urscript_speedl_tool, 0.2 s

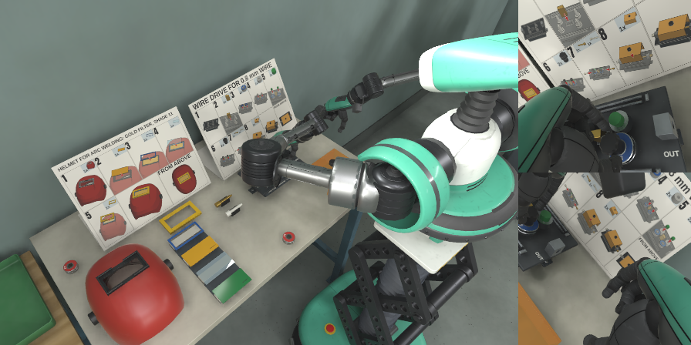R 258 880 1043, 0 100 0, -90 0 43, 32, tips 15 14 124, 15 79 125, 6 44 74, -10 40 66, -21 39 59. L 84 927 944, 1 100 0, 90 -1 -43, 19, tips 15 -23 124, 15 -71 126, 6 -43 74, -10 -40 66, -22 -39 59. Base. Camera 1032, 0 73 68, 100 0 0

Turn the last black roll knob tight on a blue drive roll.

speedl(in_tool([0.000, 0.000, 0.000, 0.00, 0.00, 0.00]), a=5) # right
rq_move(169) # right
set_thumb([0.000, 0.000, 0.000]) # right
set_index([0.000, 0.000, 0.000]) # right
set_middle([0.000, 0.000, 0.000]) # right
set_ring([0.000, 0.000, 0.000]) # right
set_little([0.000, 0.000, 0.000]) # right
speedl(in_tool([0.000, 0.007, -0.004, 0.01, 0.03, -2.19]), a=5) # left
rq_move(204) # left
set_thumb([0.000, 0.000, 0.000]) # left
set_index([0.000, 0.000, 0.000]) # left
set_middle([0.000, 0.000, 0.000]) # left
set_ring([0.000, 0.000, 0.000]) # left
set_little([0.000, 0.000, 0.000]) # left
set_base([0.000, 0.000, 0.00])
